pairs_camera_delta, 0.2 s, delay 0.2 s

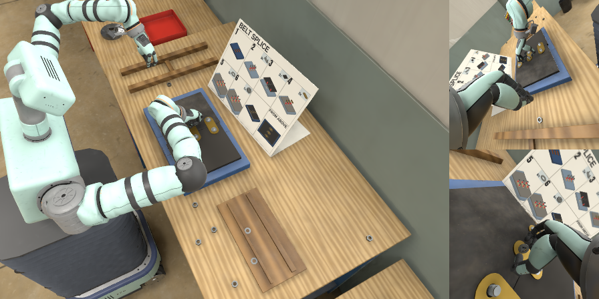R -121 -82 1247, -1 55 83, 82 -47 32, 20, tips 13 17 90, 14 62 92, 5 36 62. L -278 -315 1270, -2 55 83, -78 -53 34, 0, tips 11 -40 102, 18 -37 104, 3 -41 105. Base. Camera 1887, 0 -55 -83

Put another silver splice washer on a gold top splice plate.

R: position x=+1 y=-6 z=-6 rotation rx=-0.1 ry=-2.1 rz=-3.0 grip=+1 thumb thumb_x=+0 thumb_y=+0 thumb_z=+1 index index_x=+0 index_y=+0 index_z=+0 middle middle_x=+0 middle_y=+0 middle_z=+0 | L: position x=+0 y=+0 z=+0 thumb thumb_x=+4 thumb_y=-7 thumb_z=-3 index index_x=-1 index_y=+4 index_z=-2 middle middle_x=+1 middle_y=+4 middle_z=-2 | base forward=+0 left=+0 turn_left=+0.0
